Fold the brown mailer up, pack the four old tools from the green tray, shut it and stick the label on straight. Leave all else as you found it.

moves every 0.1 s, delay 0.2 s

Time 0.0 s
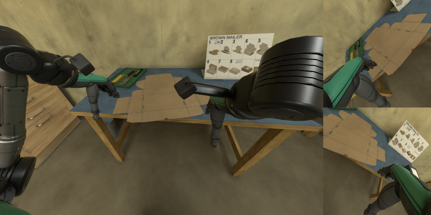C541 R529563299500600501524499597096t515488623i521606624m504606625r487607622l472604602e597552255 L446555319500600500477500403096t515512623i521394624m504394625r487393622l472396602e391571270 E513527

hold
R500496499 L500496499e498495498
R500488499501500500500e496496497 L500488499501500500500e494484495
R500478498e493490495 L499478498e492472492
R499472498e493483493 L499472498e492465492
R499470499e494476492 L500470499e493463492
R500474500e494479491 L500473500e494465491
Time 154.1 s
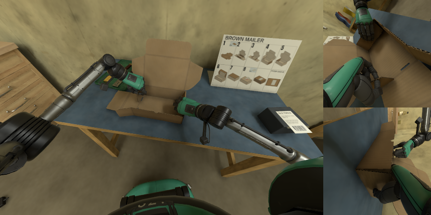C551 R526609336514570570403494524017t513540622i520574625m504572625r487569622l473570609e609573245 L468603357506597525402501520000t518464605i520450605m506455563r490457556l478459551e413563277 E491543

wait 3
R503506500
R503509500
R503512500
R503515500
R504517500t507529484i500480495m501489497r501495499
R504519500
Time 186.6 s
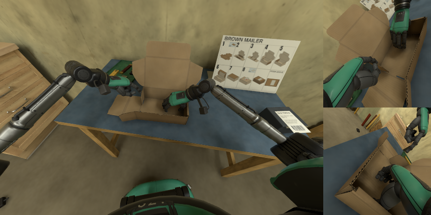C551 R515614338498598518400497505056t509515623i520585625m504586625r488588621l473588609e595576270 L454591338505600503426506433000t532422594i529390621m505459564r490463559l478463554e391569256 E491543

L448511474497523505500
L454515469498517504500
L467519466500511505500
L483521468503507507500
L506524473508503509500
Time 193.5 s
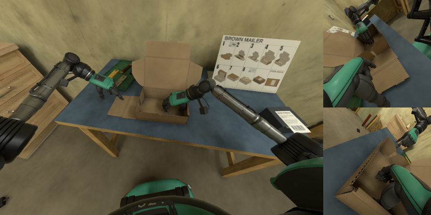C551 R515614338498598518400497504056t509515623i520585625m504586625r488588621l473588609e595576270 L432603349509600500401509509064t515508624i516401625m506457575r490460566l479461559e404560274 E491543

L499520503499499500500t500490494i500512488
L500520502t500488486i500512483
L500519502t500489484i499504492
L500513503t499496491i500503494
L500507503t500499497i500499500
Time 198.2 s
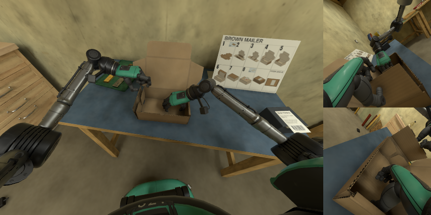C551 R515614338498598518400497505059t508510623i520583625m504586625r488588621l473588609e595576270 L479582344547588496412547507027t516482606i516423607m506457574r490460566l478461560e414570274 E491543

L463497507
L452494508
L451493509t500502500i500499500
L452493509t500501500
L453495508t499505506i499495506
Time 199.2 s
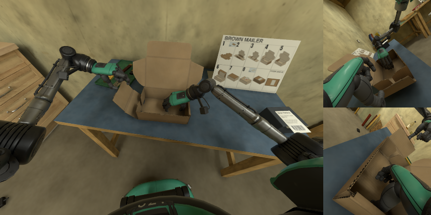C551 R515614338498598518400497505059t508510623i520583625m504586625r488588621l473588609e595576270 L449580347548588497412548507037t515489613i515417615m506457574r490460566l478461560e406564274 E491543

L451515502499493499500
L450515502499492499500
L461513502500494499500
L480507502
hold
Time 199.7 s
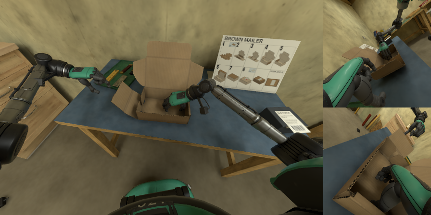C551 R515614338498598518400497505059t508510623i520583625m504586625r488588621l473588609e595576270 L424585348550587501413550497041t515492618i515414619m506457574r490460566l478461560e400559272 E491543

L501501503499500501500
hold
L501502503
hold
hold
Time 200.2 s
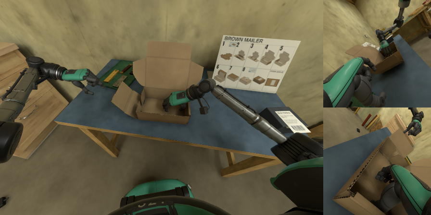C551 R515614338498598518400497505059t508510624i520583625m504586625r488588621l473588609e595576270 L419587348550586503414550495041t515492618i515414619m506457574r490460566l478461560e399558272 E491543

L500502503
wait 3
Lt500501501i500499501
Lt500505503i501494504m499499511r500501505l501501501
Lt501512506i503487506m499490532r499498525l501503513
Lt497516504i505486504m498462546r496473550l499491537
Lt500514502i505489501m499441537r496442548l493458546
Lt501508500i502495500m499449517r498443527l492438528
Lt501503499i501497499m500475501r501466506l495450505
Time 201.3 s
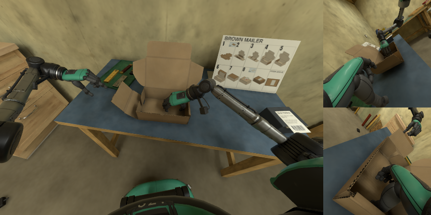C551 R515614338498598518400497505059t508510624i520583625m504586625r488588621l473588609e595576270 L419587348550586503414550495066t515504623i518400625m505445608r489457596l480464577e399558272 E491543

Lt500501500m500491499r501484498l499475494
Lr500491498l501491496
hold
Ll500498499
L508507503500502500500t500495501i500510501m500506500r500506500l500506503
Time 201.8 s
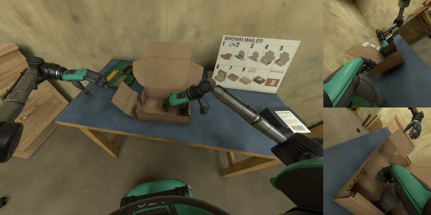C551 R515614338498598518400497505059t508510624i520583625m504586625r488588621l473588609e595576270 L419587348550586503414550495096t515512623i521394624m504394625r487396622l472400604e399558272 E491543

L523517502500505500500t500491501m500512500r500512500
L535522502499508500500t500486501i500513501m500512500r500512500l500505503
L540517502499509500500t500486500m500512500r500512500l500505502
L540503501500507500500t500493500i500507500m500505500r500505500l500508503
L540490500500504500500t500495500i500506500m500505500r500505500
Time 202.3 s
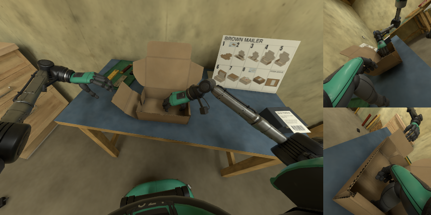C551 R515614338498598518400497505059t508510623i520583625m504586625r488588621l473588609e595576270 L427592347550586500414550500083t515503624i521405625m504404625r487405622l473404606e403561273 E491543

L541483499500502500500t500494500i500502500m500501500r500503500e499512493
L542482499t500483500i500507501m500504500
L544488498t501473497i500512500m500507499
L546493499t500504500i500501500m500502500
L546500499
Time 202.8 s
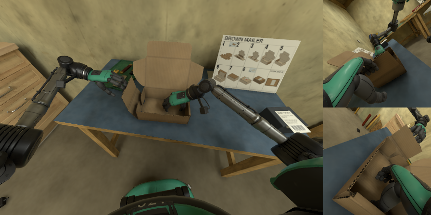C551 R515614338498598518400497505059t508510623i520583625m504586625r488588621l473588609e595576270 L447587346549587496413550507060t515488624i521414625m504413625r487413622l472411609e405566272 E491543

L546508498i500493500m500497501
L540516499500500497500t500505500i500499500m499500500r500502500l500502500
L530522502499500495500t500503500i500496500m500498500r500499500l500499500
L519524504500500496500t500501500i500496500m500499500r501500500l500499500
L514523504503499501500r500499500
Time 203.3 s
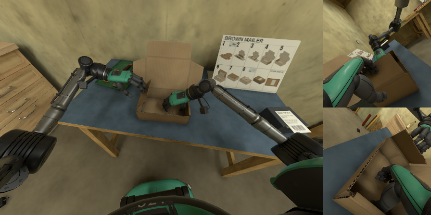C551 R515614338498598518400497505059t508510623i520583625m504586625r488588621l473588609e595576270 L469588343550586496414551507060t515491624i521417625m504415625r487414622l473412609e411572271 E491543

L510519504507499509500t500496500i500503500m500501500r500503500l500503500
L507514503510499516500t501485499i500509500m500504500e491498496
L505511502514498519500t501476497i500514499m500507499r500505500l500504500
L503510501517497519500r500505500l500504500
L503512501519496516500t500485498i500510499m500505500r500505500l500505500
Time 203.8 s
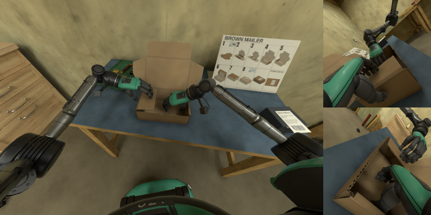C551 R515614338498598518400497505059t508510623i520583625m504586625r488588621l473588609e595576270 L475597344544590503411544510058t515489624i521416626m504415625r488415622l472414609e413575269 E491543

L503513501521496514500t499491499i500505500r500506500l500506500
L501515501522495512500
L500516501523495509500t500489499i500507500m500504500r500506500l500506500
L497517502524496506500t501488498i500507499m500505500r500506500l500506500
L496517502525497504500t501487498i500508499m500506500r500506500l500506500
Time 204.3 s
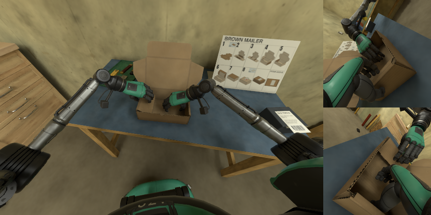C551 R515614338498598518400497505059t508510624i520582625m504586625r488588621l473588609e595576270 L475602344517591537402514512039t515479624i521425625m504423625r488423622l472422609e405577262 E491543

L496516503521497502500t502486497i500508498m500505499r500505500l500505500
L497514505515498501500t502487497i500509499m500505499r500504500l500504500
L498511507509499501500t503487497i500509499m500505499r500504500l500504500
L499508506t502488497i500508499r500503500
L499505505t502487497i499509498m500504500r500503500l500503500
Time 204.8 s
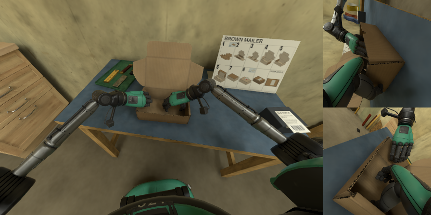C551 R515614338498598518400497505059t508510624i520583625m504586625r488588621l473588609e595576270 L473607346509572569401504509022t515469622i521433624m504431624r488432622l472430609e399583249 E491543

L498505505t502485496i499510498m500504500r500503500l500503500
L498505505t503484495i499512497m500504500r500503500
L498505505t503482494i500513496m500504499r500503500l500503500
L498505505t503481494i500515496m500505499
L497505505t503480493m500505498r500502500l500502500
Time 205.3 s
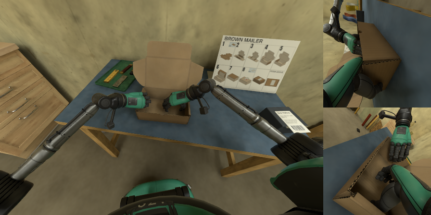C551 R515614338498598518400497505059t508510624i520583625m504586625r488588621l473588609e595576270 L472608346509569572400503509015t515466623i520435625m504436624r488437622l472435609e399583248 E491543

Lt503479492i499516495m500506498r500502500l500502500
Lt503478491i499517494m500507497r500505498
hold
Lt504477491i500516495m500507498r501505498l500501500
Lt504477490i500515495
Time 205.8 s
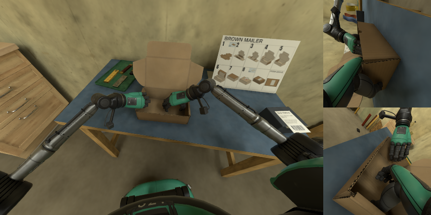C551 R515614338498598518400497505059t508510624i520583625m504586625r488588621l473588609e595576270 L471608346509569572401503510011t515464622i520437624m504438624r487439622l472438609e398583247 E491543

Lt504477490l501502500
Lt504475489i500513496m500506499
Lt504474488i500514495m501506498r500504499l500502500
L500507504t504473487i499515494m501507497l500502500
L500511504t505472486m501508497r500505498
L500514504t505471485i499516493l501503499
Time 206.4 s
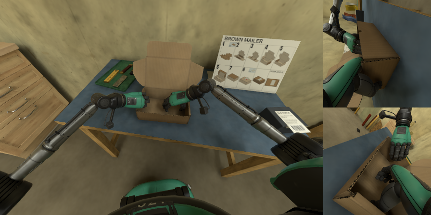C551 R515614338498598518400497505059t508510624i520583625m504586625r488588621l473588609e595576270 L471608346509569572400503509003t515461622i521443624m504442624r488441621l473440610e398583248 E491543

L500516504
R502522500 L500518504t505469484m500507497r501503499
L499520504
hold
hold
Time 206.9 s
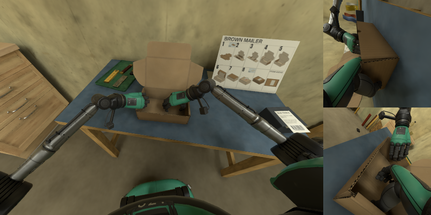C551 R515615339498598518400497505059t508510623i519583625m504586625r488588621l473588609e595576271 L471608347509569572400503509003t514461622i521443624m505442624r488441621l472441609e398583248 E491543

L500510505499500500500t505472486i499515494m500506498r500503499
L499516504t504480492i499510497m500504499r500502499l501502500
L499518505499500500500t501493498i500504499m500502500r500501500l500501500
L499517505t500501500i501500500m500500499r501500500l500499500
L499515505i501499500m500499500r500499500
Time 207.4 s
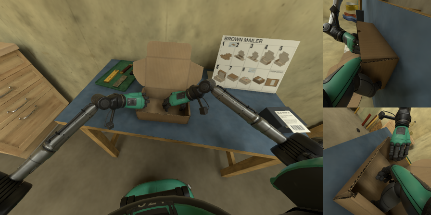C551 R515614338498598518400497505059t507510623i519583625m504586625r488588621l473588609e595576270 L471608346509568572400503509004t513461622i520443624m504442624r488441621l472441610e398583248 E491543

L498511505t501498499i500500499m500500499r500500499l501500500
L498499505498500501500t501498500m500499500r500499500l500499500
L498485506497500501500t501501500i500497500m500497500r500497500l500496500
L498468506497500500500t502511501i500489501m500489501r500493500l499489500
L498457504497499499500t502508501i500493501m500493501r500496500l500493500
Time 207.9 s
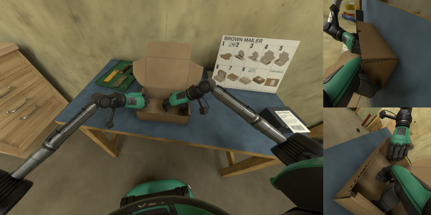C551 R515614338498598518400497505059t507510623i519583625m504586625r488588621l473588609e595576270 L470608346507572569400502509007t513464623i521441624m504440624r488440621l472440610e399583248 E491543

L498451504496496498500t501510501i500491501m500492501r500492501l501491500
L501448508495491495500t500504500i500497500m500498500r499496501l501496500
L506446515493481490500t500508500i500492500m500493500r499491500l501492500
L511446522490471486500t500503500i500497500m500498500r500497500l500498500
L515445526488465483500t500508500i500493500m500493500r500493500l500494499
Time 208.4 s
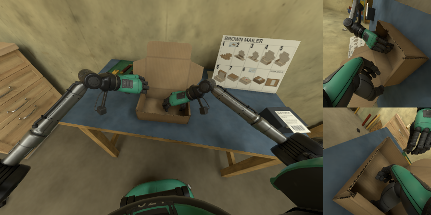C551 R515614338498598518400497505059t508510623i520583625m504586625r488588621l473588609e595576270 L470585347505576565400507500029t515475624i521430625m504430625r488431622l472428610e397577255 E491543

L515446527487464482500t500504501i500497500m500497500r500497500l500497499
L515448528487464482500t501509501i500492500m500492500r500492500l500492500
L515450531487464483500t501503500i500498500m500497500r500497500l500497500
L519455538488465484500t500507500i500493500m500493500r500493500l500494500e541464540
L523461545488467484500t500505500i500496500m500496500e535449538
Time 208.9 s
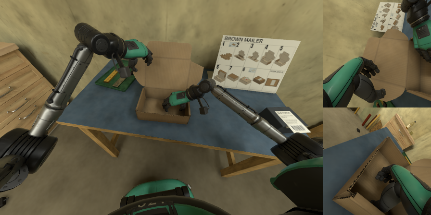C551 R515614338498598518400497505059t508510623i520583625m504586625r488588621l473588609e595576270 L476557358496588547423527442049t515485625i521421625m504421625r487421622l472419609e411571271 E491543

L525469552489468485500e538442533
L525476556490470486500t500501500i499500500r500499500e548443527
L523491552492475489500i500501500e547451517
L519506544494481492500t500499500m500501500r500501500e536460509
L510521531497488495500e516477503
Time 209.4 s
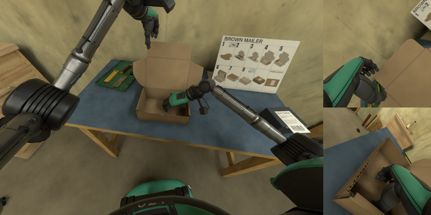C551 R515614338498598518400497505059t508510623i520582625m504586625r488588621l473588609e595576270 L488540379500597526474525407058t515490624i521416625m504416625r487416622l472414609e432547289 E491543

L504531519t500499500i500501500m500502500l500501500e500494501
L500535513t500496500i500502500m500501500r500501500e492503500
L500533511t500499500m500501500r500502500l500502500e493505499
L500521508t500495500i500505500m500505500r500505500l500505500e496503500
L501510505t500496500i500505500r500505500l500505500
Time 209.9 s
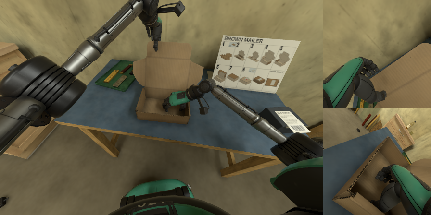C551 R515614338498598518400497505059t508510623i520582625m504586625r488588621l473588609e595576270 L492550389503597522489522403054t515487624i521418625m504418625r487417622l472416609e440536291 E491543

Lt500496500i500505500m500505500r500505500l500505500
Lt500496500i500505500m500505500r500505500l500505500
Lt500496500i500505500m500505500r500505500l500505500
Lt500496500i500505500m500504500r500505500l500505500
Lt500496500i500505500m500505500r500505500l500505500
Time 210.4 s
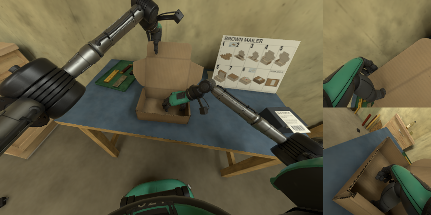C551 R515614338498598518400497505059t508510623i520583625m504586625r488588621l473588609e595576270 L492553390503597522489523403041t515482624i521426625m504425625r487425622l472423609e439537291 E491543

Lt500496500i500505500m500504500r500505500l500505500
Lt500495500i500505500m500504500r500505500l500505500
Lt500495500i500505500m500504500r500505500l500505500
Lt500495500i500505500m500504500r500505500l500505500
Lt500495500i500505500m500504500r500505500l500505500
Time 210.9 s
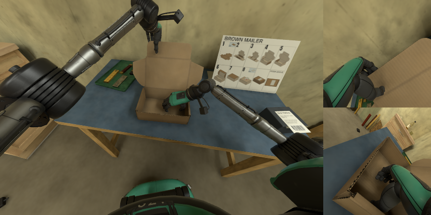C551 R515614338498598518400497505059t508510623i520583625m504586625r488588621l473588609e595576270 L492553390503597522489523403028t515476625i521434625m504432625r488433622l472431609e439537291 E491543

Lt500495500i500505500m500504500r500505500l500505500
Lt500498500i500505500m500504500r500505500l500501500
Lt499500500i500505500m500504500r500505500
Li500501499m500505500r500505500
Li500500499m500505500r500506500
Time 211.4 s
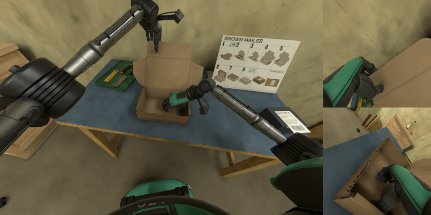C551 R515614338498598518400497505059t508510623i520583625m504586625r488588621l473588609e595576270 L492553390503597522489523403017t515472625i521441626m504438625r487441622l472436609e439537291 E491543

L500504504i500499500m500505500r500506500
Lm500505500
Li500499500m500505500r500501500
Lt500496499i500501500m499500500r500501499
Lt501486496i500506498m500501499r500502499l501501500
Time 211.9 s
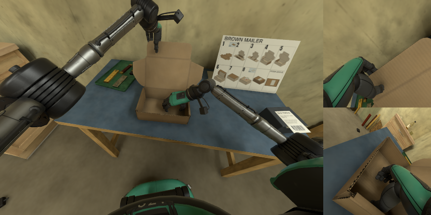C551 R515614338498598518400497505059t508510623i520583625m504586625r488588621l473588609e595576270 L492553390503597522489523403014t515472625i521440626m504446625r487447622l472436609e439537291 E491543

Lt502476492i499512496m500503497r501504498
Lt503470489i499514495m501506497r501505498l500502500
Lt503475490r501506497
Lt503476490m500505498
Lt503475490m500506498l501502500
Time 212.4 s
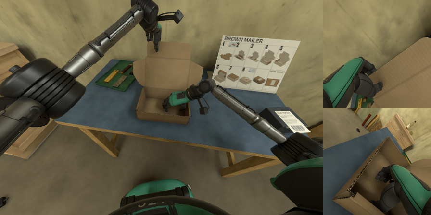C551 R515614338498598518400497505059t508510623i520583625m504586625r488588621l473588609e595576270 L492554390503598522489522403002t515465623i520447623m504449624r488448622l472437609e439537291 E491543

L500501503501500500500
L499494492507500499500m501505497
L498486479514500499500
L497482468519499498500
L497483464521499498500i500506498m500505497l500501500
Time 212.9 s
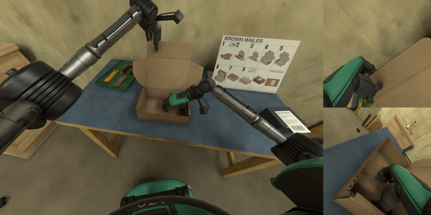C551 R515614338498598518400497505059t508510623i520583625m504586625r488588621l473588609e595576270 L491552387504596527489527404001t515465624i520448623m504450624r487448621l473439609e436538291 E491543

L496485462522500497500
L496488461522500498500e463521481
L496489459521500498500l500502499e467519480
L496492459520500498500e472520479
L496498459519500498500r501506497e475522478
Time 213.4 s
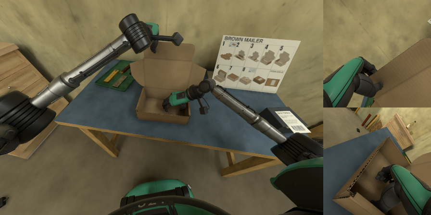C551 R515614338498598518400497505059t508510623i520583625m504586625r488588621l473588609e595576270 L489547368506581558491558419001t515465624i521449623m504450624r487448621l473440609e415552283 E491543

L496504459519500498500m500506497l500501500e478523477
L496508460519500498500e480523475
L497512462519500498500t502476490e483524474
L498518474522499497500i499505498m501506496e489525474
L500525488526499497500e496526476
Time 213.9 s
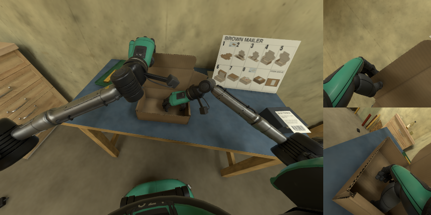C551 R515614338498598518400497505060t508510623i520583625m504586625r488588621l473588609e595576270 L487548348509558581493581442000t515464624i521448623m504449624r487448621l472440609e403562272 E491543

L502529510526499497500e505523485
L504535528523500498500t502482493i500505498m500506497r501506497e515518497
L506539536t501495499i500503499m500504499r501503499l500501500
L507542533498500500500t500506502i500502499m500502499r500502499l500499500
L505538523484500501500t500506501i500500499m501501499r500499500l500497500
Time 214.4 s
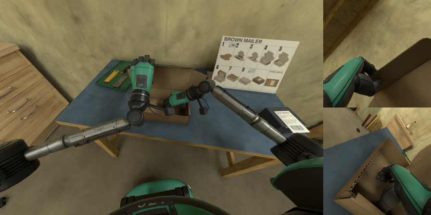C551 R515615339497598519400497505060t507510623i519583625m504586625r488588621l473588609e595576271 L487555349511519598497598481000t515458622i520445625m504446625r487446622l472440609e402573264 E491543

L504535514476500502500t500502500i500502499m500504498r500501500l500499500
L503535510472500502500t500499499i500504498m501508497r501502499l500499500e499497503
L503535509473501502500t501497499i500504498m501511495r501501498l500497500e499494505
L500517499t500507500i500492500m501492498r501492499l500491500
L498500483497500500500t500514501i500483502m500485500r500486500l499487500
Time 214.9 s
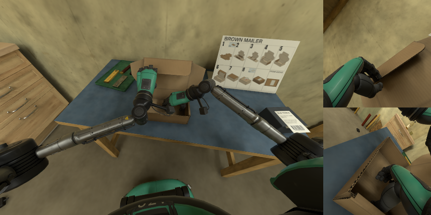C551 R515614338498598518400497505060t507510623i519583625m504586625r488588621l473588609e595576270 L489572355510546588495589454005t515466623i520445624m504446625r487446622l472438609e406575265 E491543

L497491470504500500500t500518501i500480502m500481501r500483500l499485500
L495489467505500500500t500519501i501480501m500482502r500482501l501486500
L489489468t500514500i501485500m500483501r500486501l501487500e481498484
L480490470r500487500e475492481
L469491473e467486476
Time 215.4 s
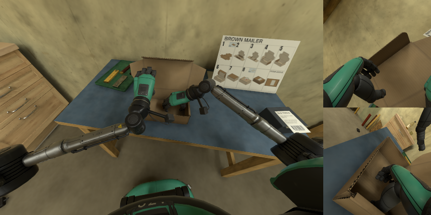C551 R515614338498598518400497505060t508510623i520583625m504586625r488588621l473588609e595576270 L487570343510548587494588452050t515487625i521420626m504422625r488424622l472418610e401575261 E491543

L463492476498499500500m500498500e464482471
L472495485
hold
L499502503499500500500
hold
